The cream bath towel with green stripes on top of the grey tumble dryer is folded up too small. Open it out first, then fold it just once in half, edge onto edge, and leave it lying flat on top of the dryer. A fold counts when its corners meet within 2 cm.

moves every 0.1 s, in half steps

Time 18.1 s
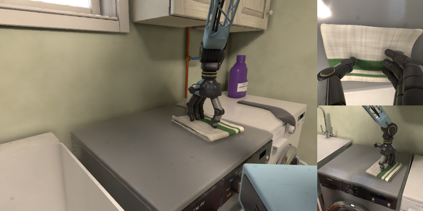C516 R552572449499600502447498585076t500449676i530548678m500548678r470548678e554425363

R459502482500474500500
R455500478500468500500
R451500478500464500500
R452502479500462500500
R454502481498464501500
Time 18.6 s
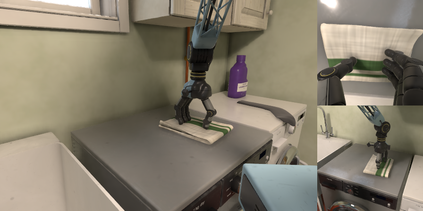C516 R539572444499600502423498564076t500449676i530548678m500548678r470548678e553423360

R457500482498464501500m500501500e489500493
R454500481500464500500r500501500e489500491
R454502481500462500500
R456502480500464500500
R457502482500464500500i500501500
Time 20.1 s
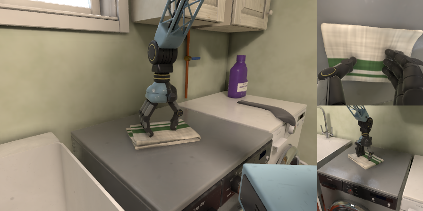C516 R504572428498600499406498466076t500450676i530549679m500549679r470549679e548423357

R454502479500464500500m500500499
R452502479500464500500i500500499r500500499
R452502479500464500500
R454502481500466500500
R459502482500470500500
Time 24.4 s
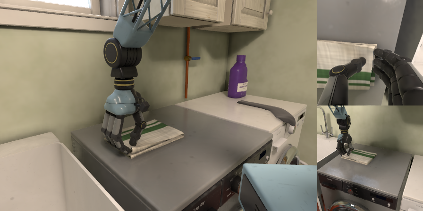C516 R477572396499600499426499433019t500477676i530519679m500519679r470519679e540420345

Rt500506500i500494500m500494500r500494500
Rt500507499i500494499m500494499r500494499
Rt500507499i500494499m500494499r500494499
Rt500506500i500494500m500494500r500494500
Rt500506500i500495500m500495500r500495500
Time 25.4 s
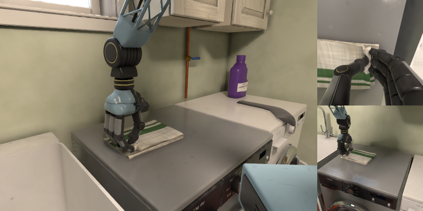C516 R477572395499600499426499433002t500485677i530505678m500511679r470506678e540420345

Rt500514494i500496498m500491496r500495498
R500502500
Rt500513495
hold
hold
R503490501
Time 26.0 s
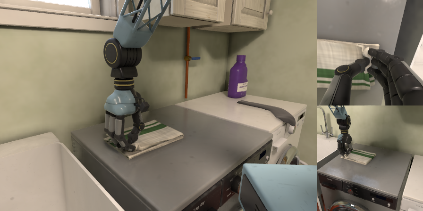C516 R477572396499600499426498433002t500487676i530502676m500512679r470502677e540421345

R506478505
R511462509
R517450514502500499500
R520446517
R518448517501500497500e521482479
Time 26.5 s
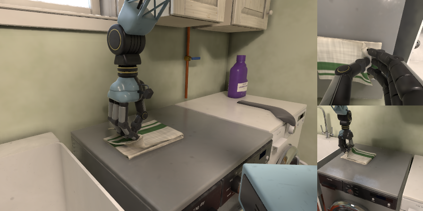C516 R480562398499600500426499433002t500488676i530502676m500512679r470502676e546416342

R512468511
hold
hold
hold
hold
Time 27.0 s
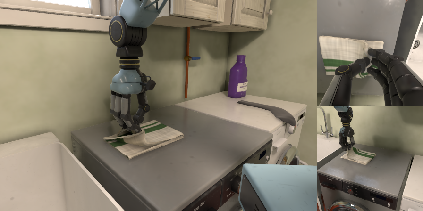C516 R481558400500600500426500433002t500488676i530502676m500512679r470501676e547415340

hold
hold
R519472515499500503500
R537440532497500505500
R557416547494502506500
R563408556494502506500
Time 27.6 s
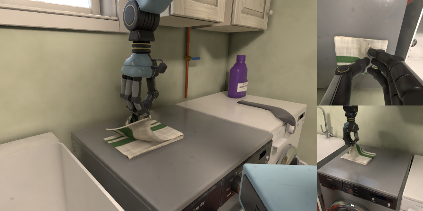C516 R490544407497600497425496434002t500488676i530502676m500512679r470501676e556411339

R570412564492500509500
R580424569492500509500
R592450578495500512500
R599476582497500518500e545496522
R602496585500500519500e541502531
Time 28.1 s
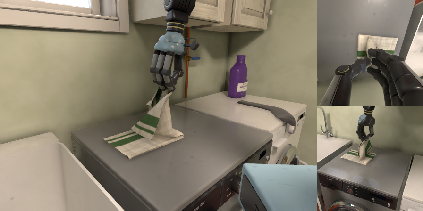C516 R513530428484598493427483434001t500488676i530502676m500513680r470501676e570408342

R600510586500498519500e538510542
R595524581496498514500
R591538576492500509500
R577552566492500507500m500489496
R566564557489500505500
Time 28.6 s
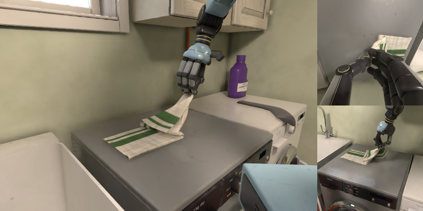C516 R536539448474596486430471434001t500489676i530502676m500513680r470501676e578414358

R558572551487500500500
R553576550486500496500
R552574547489500497500
R552570545492500502500e513556567
R550560541497500503500e515550556
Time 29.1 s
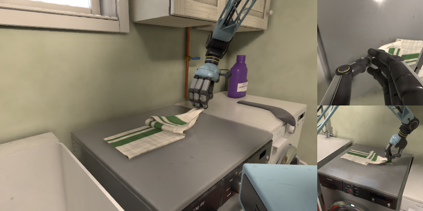C516 R550559461474593476430464438001t500489676i530502676m500513680r470501676e581430380

R546552540499500503500e519544548
R543542537499500503500e519538540
R540534534
R537526530
R531518526
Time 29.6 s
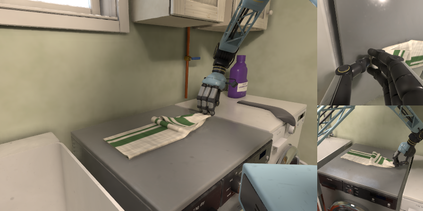C516 R561569471473593475431463438001t500489676i530502676m500513680r470501676e586440391

R519510515
hold
R500500500
R500500500
hold
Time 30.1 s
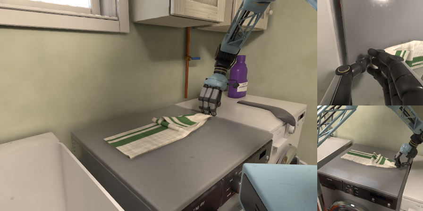C516 R563569472473593475431463438001t500489676i530502676m500513680r470501676e587442393

R499498498
R497482497508504504500
R492462494515506508500
R486438488522508510500
R479430488527510513500
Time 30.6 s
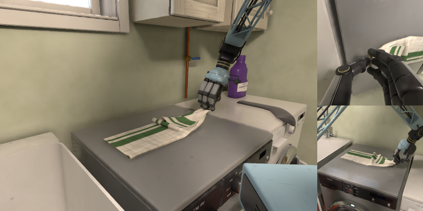C516 R560560471466593488430466437001t500489676i530502676m500513680r470501676e590434385

R476424484528512514500e514426418
R475424481527514513500
R474432483524514511500
R477442486520512510500
R487464492513506507500
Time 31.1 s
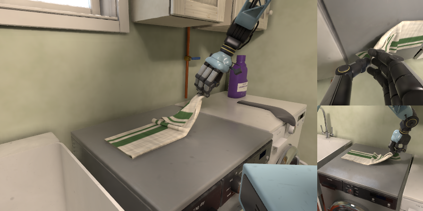C516 R553542467456589513426472439001t500489676i530502676m500513680r470501676e593417365

hold
R498500501
hold
hold
hold
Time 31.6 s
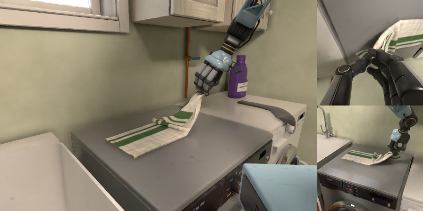C516 R553542467456589514426473438001t500489676i530502676m500513680r470501676e594415363

hold
hold
hold
hold
hold
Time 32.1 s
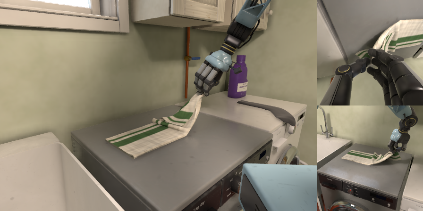C516 R553542467456589513426473438001t500489676i530502676m500513680r470501676e594416363

hold
hold
hold
R510520493498502501500
R521540487499504503500
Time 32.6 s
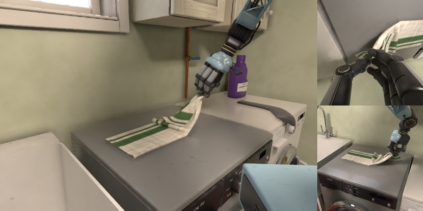C516 R554545466456589513426472439001t500489676i530502676m500513680r470501676e594416363

R528552489497502503500
R529550491497500503500
R526552496497500503500
R525548500496498501500
R524546509494494500500e504530541
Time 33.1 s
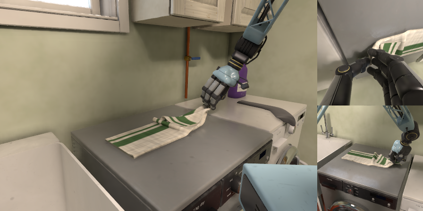C516 R562558465454588510427468440001t500489676i530502676m500513680r470501676e600421370

R517544516491492499500
R513540521488488495500
R512536526487486493500
R506530527487486492500
R503524524487488492500
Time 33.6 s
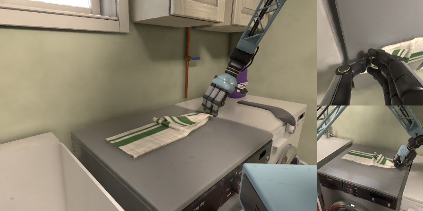C516 R564568471458591494432465435001t500489676i530502676m500513680r470501676e598432384

R500514515492492494500
hold
hold
hold
hold
hold
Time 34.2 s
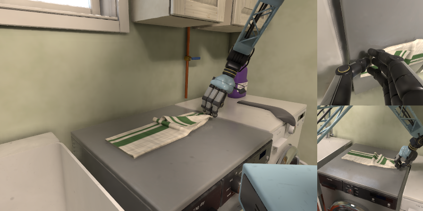C516 R565569472460591491433464435001t500489676i530502676m500513680r470501676e596435387

hold
Rt500505497i500504501m500492497r500504501
Rt500494499i500514502m500502498r500514502
Rt500485499i500516501m500510498r500520501
Rt500484500i500516501m500512499r500520501
Ri500513501m500511500
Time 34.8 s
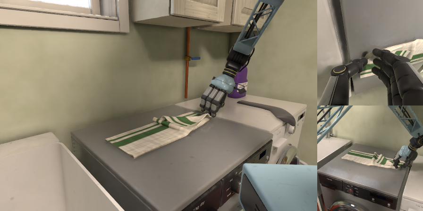C516 R565569472460591491433464435019t500478675i530517677m500521678r470519677e596435387

Ri500509501m500505500
hold
Rt500499500
hold
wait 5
R509498510501500497500
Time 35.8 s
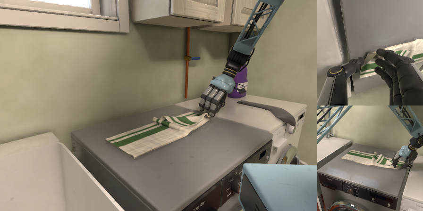C516 R565569472460591491433464435030t500472676i530525678m500526678r470526678e596435387

R521494519500500494500
R520486517500498485500
R507478510501496477500
R497472503503494470500
R496470501504496467500
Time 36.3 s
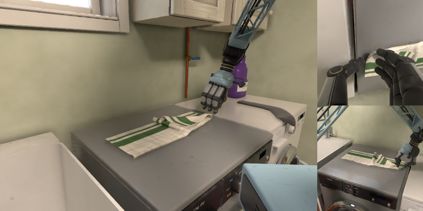C516 R568565475475596492430476432030t500472676i530525678m500526678r470526678e589434385

R498474501505496469500
R496478501502496472500
R496484501500498481500
hold
hold
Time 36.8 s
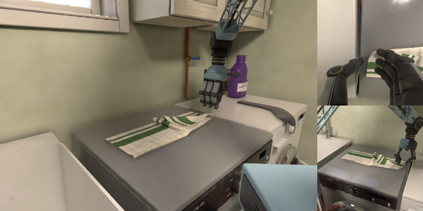C516 R568561476494600494429491431030t500472676i530525678m500526678r470526678e578432382

hold
hold
hold
R488496489503518497500t500498500i500502500m500502500r500502500e476490482
R474490479504538492500
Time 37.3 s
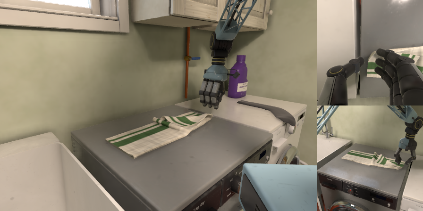C516 R567561475494600495425492434031t500472676i530526678m500526678r470526678e576431380

R461486470505552490500
R461488468506562492500
R458490467505564494500
R456492468501564496500
R459498469499566498500e449494470
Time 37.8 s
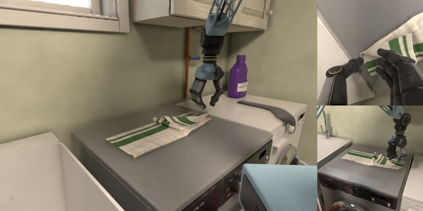C516 R556558466499600500401499484034t500470676i530527678m500527678r470527678e564426370

R459500469500566500500
R458500467500564500500
R458500467500564500500
R458500467500566500500
R458498467500566500500
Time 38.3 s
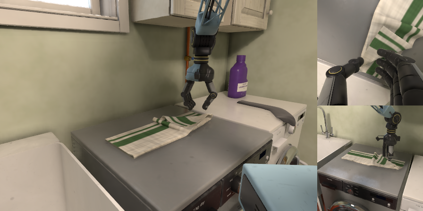C516 R545558458499600501410499544034t500470676i530527678m500527678r470527678e552424362

R458498467500564500500e456498468
R458500467500564500500e454500466
R456502468500564500500e456502466
R459504469500564500500e458504467
R459506469500566500500e458506467
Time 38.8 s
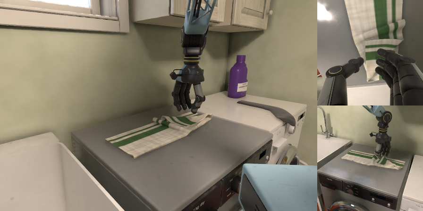C516 R534558449500600501452499588034t500470676i530527678m500527678r470527678e541424352

R458510467500564500500e456506468
R463512470500556500500e459508471
R469512476500546500500e466508477
R483508486500528500500e481506487
Re494502495
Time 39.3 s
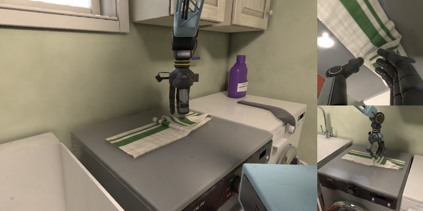C516 R525561442500600502497498600034t500470676i530527678m500527678r470527678e532426346

hold
hold
R500500500500518500500t500502500i500498500m500498500r500498500
R501498502500540500500m500499500r500499500
R499500504500554500500t500505498i500497499m500497499r500497499
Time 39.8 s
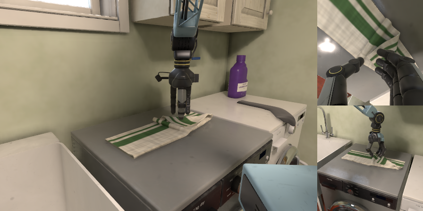C516 R525561442501600501512499599032t500471676i530526678m500526678r470526678e530427345

R502500506502560499500t500501500i500499500m500499500r500499500e468518491
R501500504502564499500
R499500503500564500500
R499500504500564500500e466524492
R502500506500564500500
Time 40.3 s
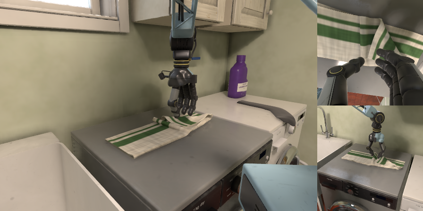C516 R525561443501600501565498576030t500472676i530525678m500526678r470526678e521433343

R499500504502564499500
R502500506500564500500e467526494
R501502504500564500500
R501504504500564500500
R502502506502564499500
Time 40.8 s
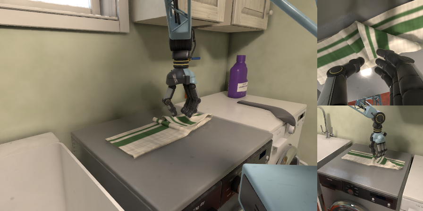C516 R525561444502600500597498525030t500472676i530525678m500526678r470526678e513440342

R502502506502564499500e468532498
R500504506502566499500
R499508504502564499500
R501508504502564499500
R501508502504562499500e469536493
